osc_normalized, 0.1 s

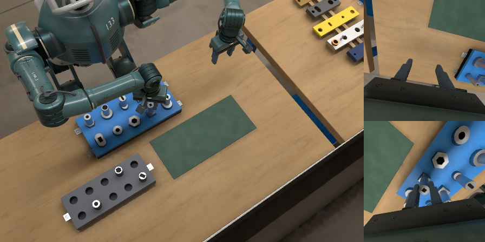R 373 67 92, 0 0 -100, -61 -79 0, 24. L 360 379 157, 0 0 -100, 1 -100 0, 60. Base. Camera 882 -210 1253, -31 27 -91, 53 84 6

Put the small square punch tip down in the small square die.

[0.000, 0.000, -0.011, 0.000, 0.000, 0.000, 1.00, 0.000, 0.000, 0.000, 0.000, 0.000, 0.000, -0.08, 0.000, 0.000, 0.000]
